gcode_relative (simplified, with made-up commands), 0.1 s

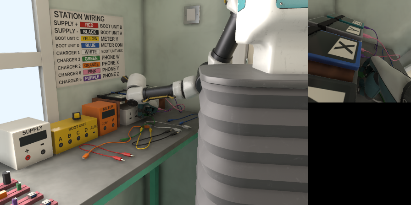R 390 -568 17, 26 -21 -94, -61 -79 1, 8, tips 8 32 104, 18 65 108, 7 45 64, -10 43 56, -22 42 51. Base. Camera 169 580 361, 14 -96 -23, -99 -15 0

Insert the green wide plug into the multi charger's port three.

G91 G1 X-2.8 Y0.3 Z1.6 A-0.4 B0.4 C1.3 S4.2
M100 (thumb) -0.1 -1.6 -0.2
